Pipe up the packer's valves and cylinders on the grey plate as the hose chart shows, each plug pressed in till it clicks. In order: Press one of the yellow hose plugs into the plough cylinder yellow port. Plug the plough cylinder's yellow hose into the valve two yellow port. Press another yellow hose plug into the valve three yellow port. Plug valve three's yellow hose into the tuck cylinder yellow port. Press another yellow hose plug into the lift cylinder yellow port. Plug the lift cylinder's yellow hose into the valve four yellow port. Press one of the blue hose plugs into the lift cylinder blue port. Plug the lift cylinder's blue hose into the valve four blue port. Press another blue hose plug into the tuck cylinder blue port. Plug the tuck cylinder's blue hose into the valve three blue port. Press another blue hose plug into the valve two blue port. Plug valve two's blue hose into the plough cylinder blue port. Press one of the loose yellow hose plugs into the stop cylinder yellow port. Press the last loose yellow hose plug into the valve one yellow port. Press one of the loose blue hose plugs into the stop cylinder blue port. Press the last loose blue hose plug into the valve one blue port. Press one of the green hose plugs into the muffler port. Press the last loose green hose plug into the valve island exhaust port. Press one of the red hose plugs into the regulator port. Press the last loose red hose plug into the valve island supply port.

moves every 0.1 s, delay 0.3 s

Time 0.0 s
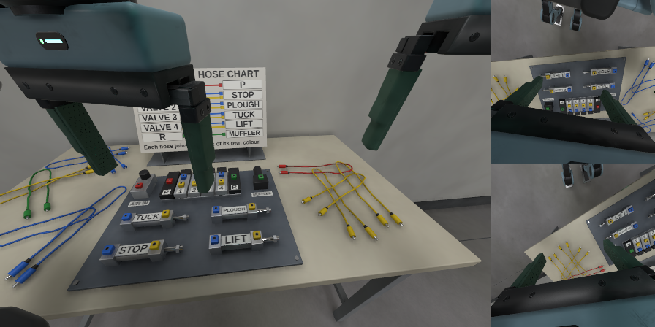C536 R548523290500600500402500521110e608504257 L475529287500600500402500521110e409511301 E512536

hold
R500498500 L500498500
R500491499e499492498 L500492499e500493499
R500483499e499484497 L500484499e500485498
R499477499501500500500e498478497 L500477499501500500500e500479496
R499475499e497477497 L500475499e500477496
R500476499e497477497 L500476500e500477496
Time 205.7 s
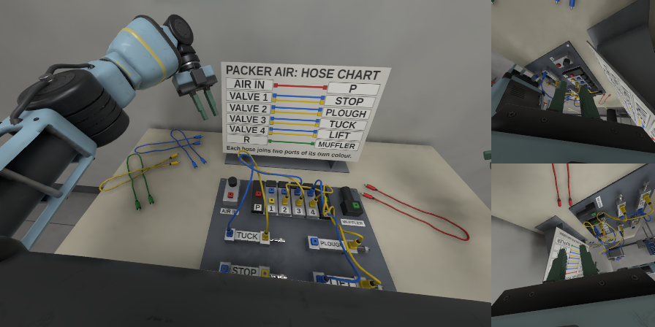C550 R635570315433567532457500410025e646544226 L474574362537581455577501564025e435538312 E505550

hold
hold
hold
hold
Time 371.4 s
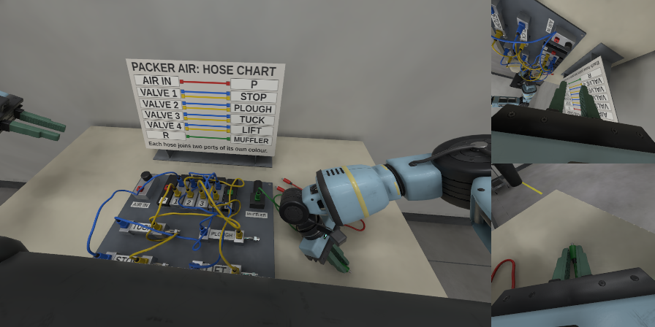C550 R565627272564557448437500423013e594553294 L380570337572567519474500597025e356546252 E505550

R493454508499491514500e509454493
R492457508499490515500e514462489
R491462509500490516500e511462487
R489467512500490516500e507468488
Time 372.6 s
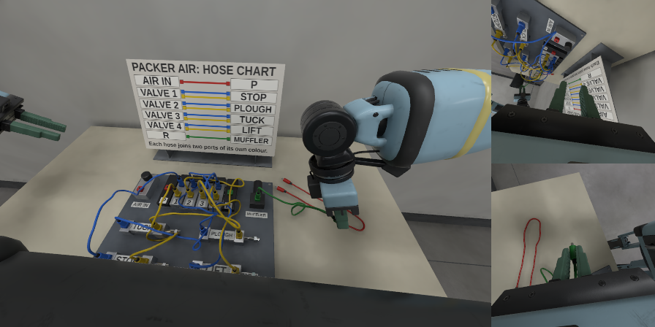C550 R550587287536587466478473406013e603521287 L380570337572567519474500597025e356546252 E505550

R475501522501490516500e496507504
R475501522500490516500e495510505
R474501523500490517500
R474500524500490517500e495519506
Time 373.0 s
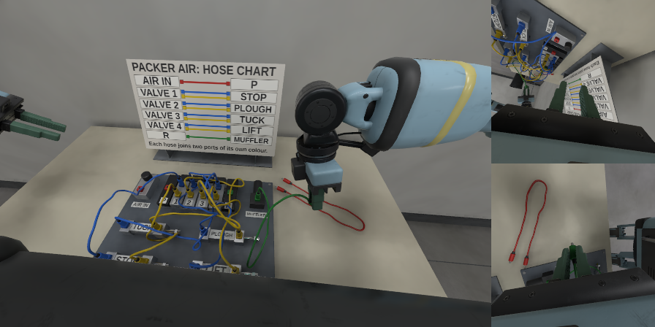C550 R538587297518594470501470405013e601525290 L380570337572567519474500597025e356546252 E505550

R475500523500490516500
R474500523500490516500
R473500524500490517500
R472500525500490517500
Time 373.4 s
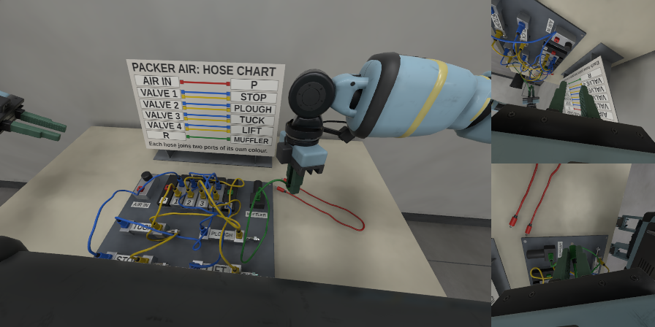C550 R527587307499596471523472407013e598531292 L380570337572567519474500597025e356547252 E505550

R471500525500490516500
R469500526501491516500
R467503527501490517500e473514509
R468514520500490516500
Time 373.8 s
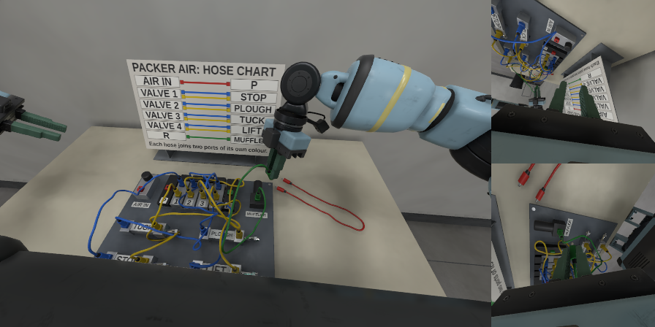C550 R515588318480593469544480412013e592539296 L380570337572567519474500597025e356547252 E505550

R470525511500491514500
R476532499500495510500
R481533490
R484529488501500501500
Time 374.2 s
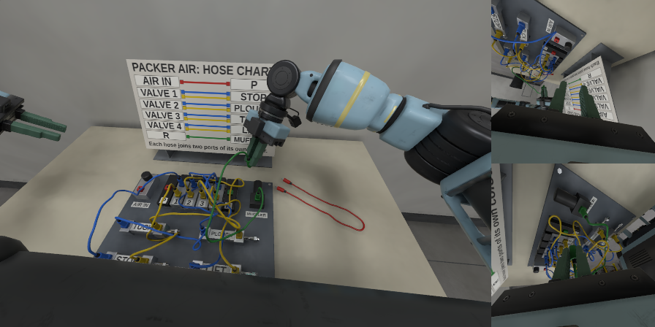C550 R501590329463586464560493421013e581547299 L380570337572567519474500597025e356547252 E505550

R487525489e495511499
R490520491e496507500
R493514493
R495510495
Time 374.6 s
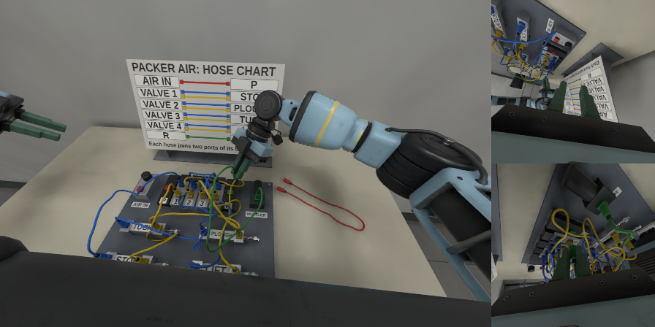C550 R491603326457582462564499424013e576557299 L380570337572567519474500597025e356546252 E505550

R496506497
hold
hold
hold
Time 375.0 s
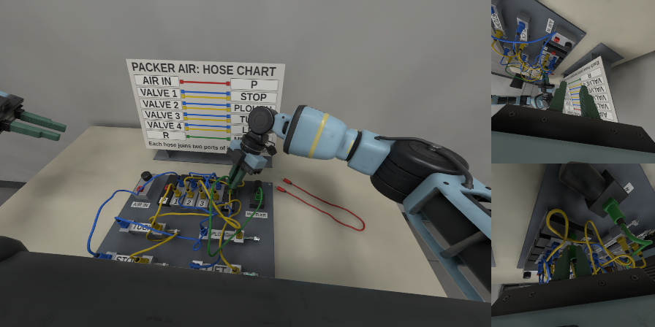C550 R488610323457582463564499424013e574560299 L380570337572567519474500597025e356546252 E505550

R498500500
R497500499
R497502499
R499503499
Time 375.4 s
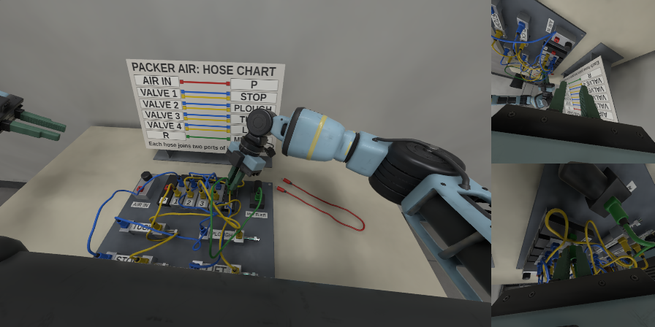C550 R488611323457582463564499423013e574560299 L380570337572567519474500597025e356546252 E505550

R503502499
R506501499
R508501499
R509501499
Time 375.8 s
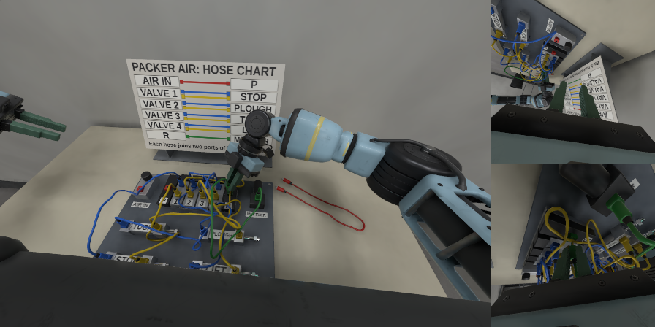C550 R487612322457582463564499424013e574561299 L380570337572567519474500597025e356546252 E505550

R509502499
R509504500
R510505501
R511504501
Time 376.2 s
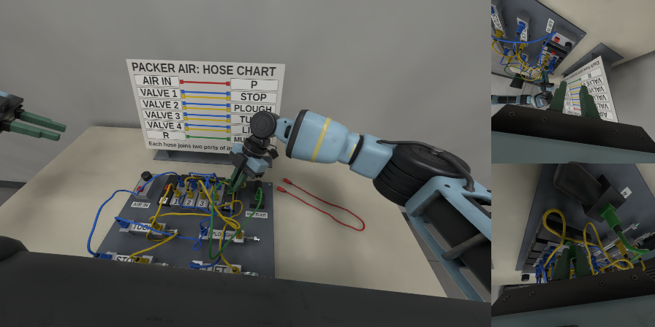C550 R490612322457582463564499423013e576561298 L380570337572567519474500597025e356546252 E505550

R507502501
hold
R496497501
R493494502
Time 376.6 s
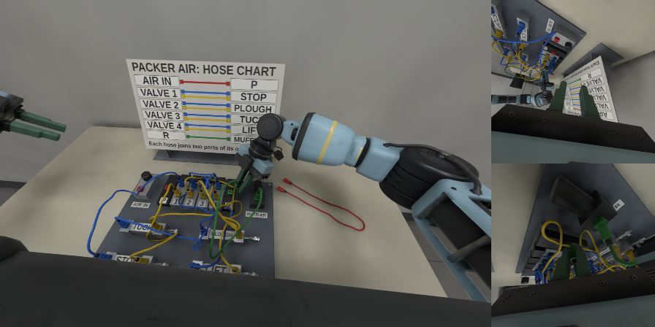C550 R495614322457582463564499423013e580562297 L380570337572567519474500597025e356546252 E505550

R492494502
R492495501
R491497501e492496502
R490498501e491496502
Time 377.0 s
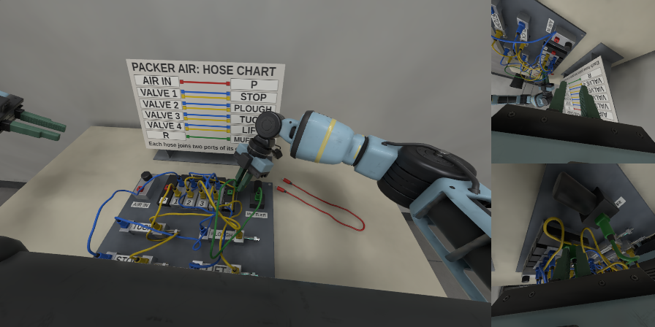C550 R493612323457582463564499424013e579562298 L380570337572567519474500597025e356546252 E505550

R492499501e493498502
R496499500
R498499500
hold
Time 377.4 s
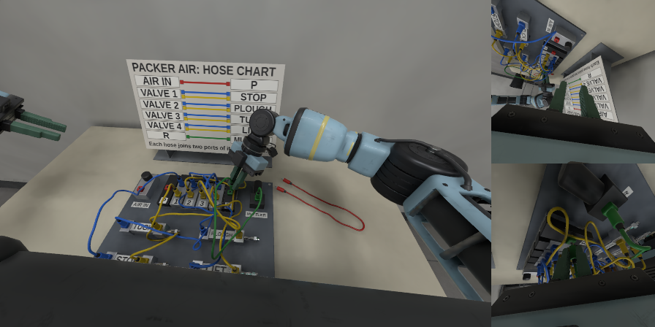C550 R489611323457582463564499424013e575560299 L380570337572567519474500597025e356546252 E505550

hold
hold
R500501499501500501500
R499502498503500501500
hold
